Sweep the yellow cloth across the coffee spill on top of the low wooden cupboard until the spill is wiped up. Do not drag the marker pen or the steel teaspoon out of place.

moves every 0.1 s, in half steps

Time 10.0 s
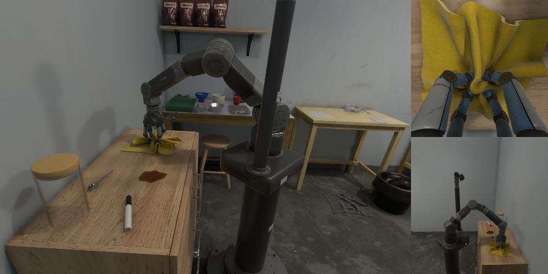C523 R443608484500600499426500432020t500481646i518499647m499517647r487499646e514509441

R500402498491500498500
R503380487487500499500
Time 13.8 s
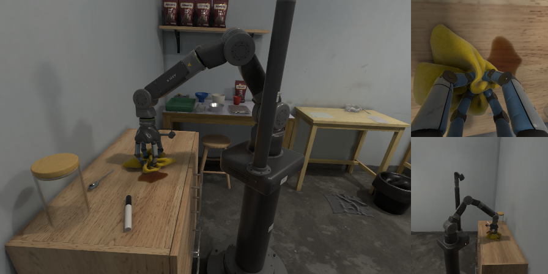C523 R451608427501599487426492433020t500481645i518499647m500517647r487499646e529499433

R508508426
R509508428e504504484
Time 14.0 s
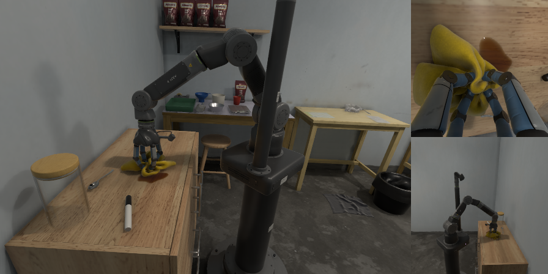C523 R452608421501599486426492433020t500481645i518499647m500517647r487499646e529499431

R509508428e503504487
R509506428
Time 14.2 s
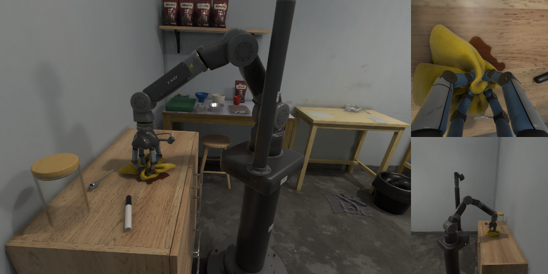C523 R452608415501599486426492433020t500481645i518499647m500517647r487499646e530499430

R509506428
R513506427
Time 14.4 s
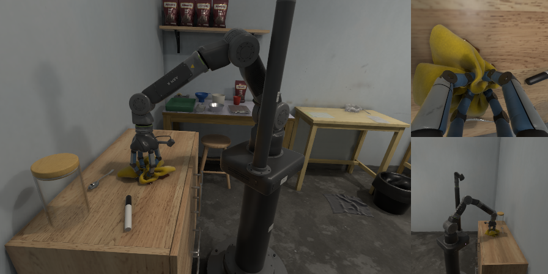C523 R453608410501599486426492433020t500481645i518499647m500517647r487499646e530499428

R518506430
R531508441
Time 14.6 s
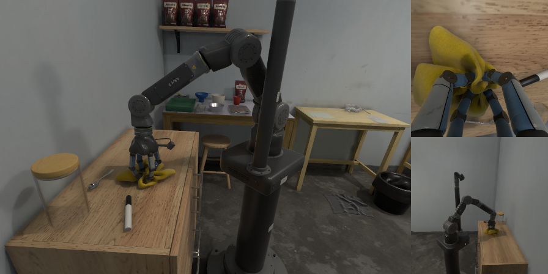C523 R454608404501599486426492433020t500481645i518499647m500517647r487499646e531500426

R545508456e522486497
R552506485e526478512
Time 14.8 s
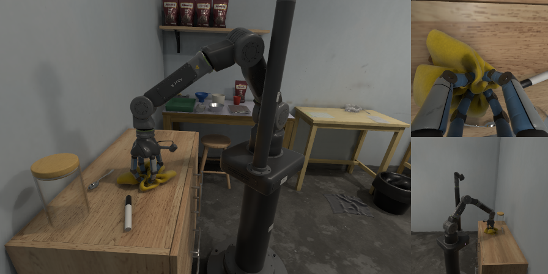C523 R456608401501599486426491433020t500481645i517499647m499517647r487499646e533499425

R551506516e524472529
R538506544e514474534
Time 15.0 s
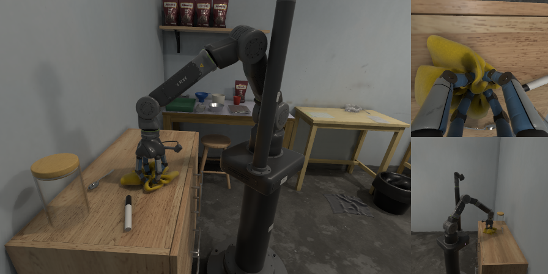C523 R461608402501599486426491433020t500482645i518499647m500517647r487499646e535497427

R519506561e504482534
R494506565
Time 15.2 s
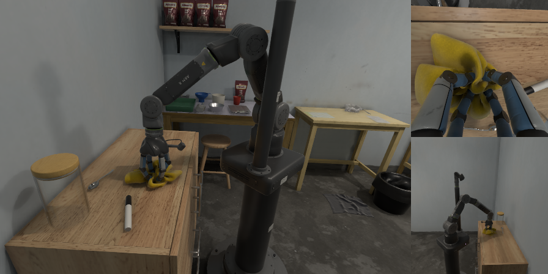C523 R463608406501599486426491433020t500482645i518499647m500517647r487499646e536495430

R474504560
R456504538
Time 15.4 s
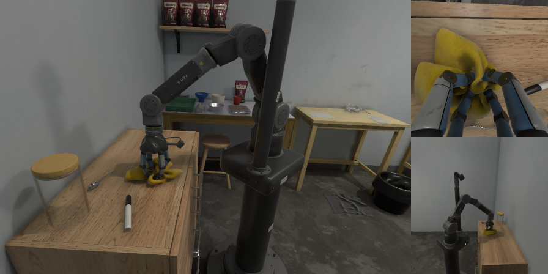C523 R461608410501599486426491433020t500481645i518499647m500517647r487499646e535495432

R449504509
R455504478
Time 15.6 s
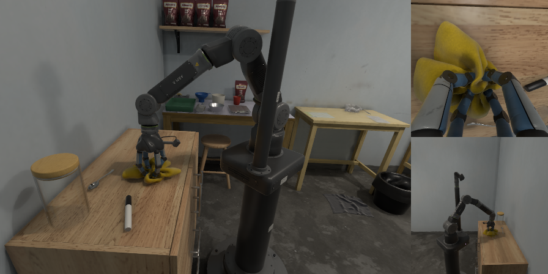C523 R456608411502599486426492433020t500481645i518499647m500517647r487499646e533497431

R470504454
R492504442
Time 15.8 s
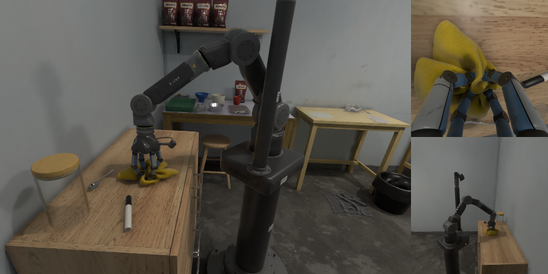C523 R454608407501599486426492433020t500481645i518499647m500517647r487499646e531499429

R514504439
R534504454
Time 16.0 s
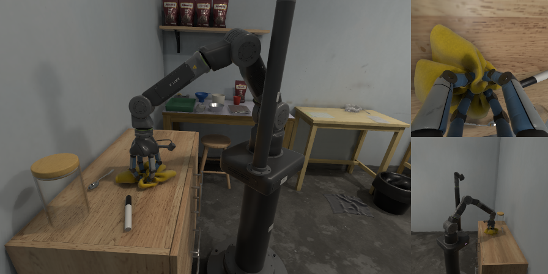C523 R455608402501599486426492433020t500481645i518499647m500517647r487499646e531499427

R550504477
R551504508
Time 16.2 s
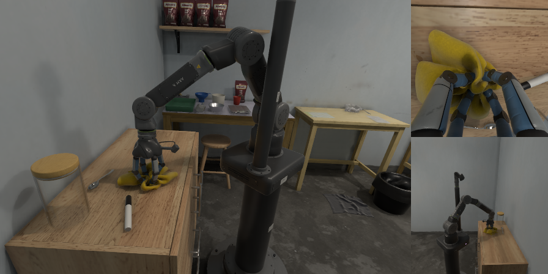C523 R459608400501599486426491433020t500482645i518499647m500517647r487499646e533498427

R542504537
R520504557e514486513
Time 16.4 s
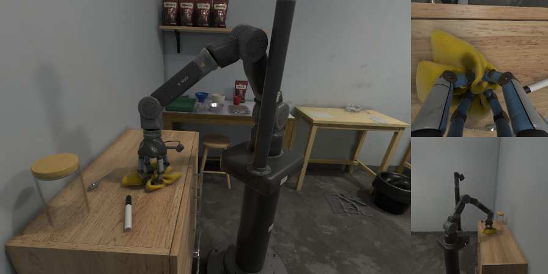C523 R462608403501599486426491433020t500482645i518499647m500517647r487499646e536496428

R500504568e503496505
R480504563e492508492
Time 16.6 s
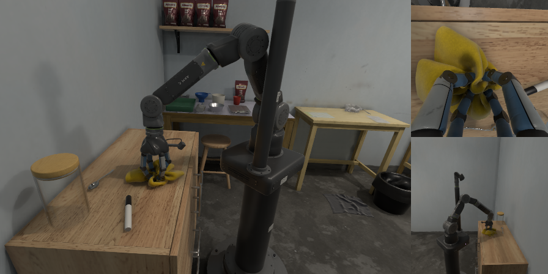C523 R462608408501599486426491433020t500482645i518499647m500517647r487499646e537495429

R467504551e482518484
R467504533
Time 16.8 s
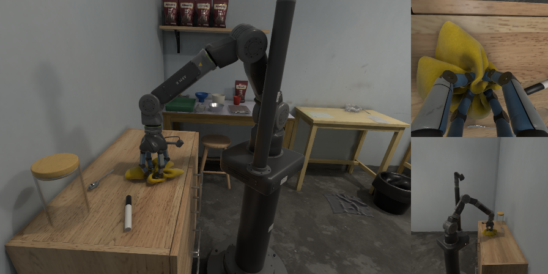C523 R460608412501599486426491433020t500481645i518499647m500517647r487499646e536496428

hold
hold
